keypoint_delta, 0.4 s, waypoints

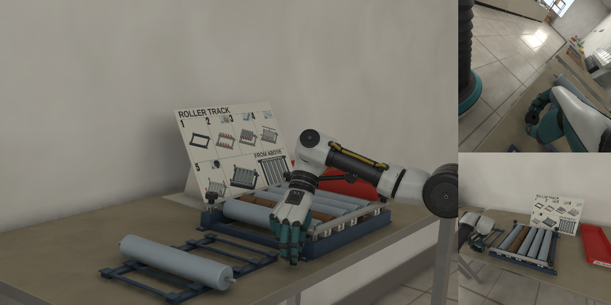R 166 498 1430, 0 100 0, -47 0 -88, 23, tips 15 27 124, 24 65 126, 6 65 125, -10 43 55, -22 42 51. Base. Camera 532, 1 19 98, 100 -5 0

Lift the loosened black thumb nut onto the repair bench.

R500510501492501487507501514t503529489i497482493m500487494r500500500l501500500 B500500500
